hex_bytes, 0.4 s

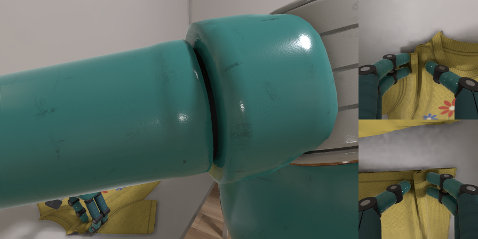R -49 432 740, 0 100 0, 88 0 -47, 23, tips 0 -20 144, 12 20 145, -12 20 145. L -227 432 408, 0 100 0, -88 0 47, 22, tips 0 19 144, 12 -20 146, -12 -20 145. Base. Camera 1229, 0 37 93, 100 1 0

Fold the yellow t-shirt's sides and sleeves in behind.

800800800800800800DFD8008727E48007A57EA8007A37EA800800800800800800DCC8007977D98008537DE80085A7EA800800800
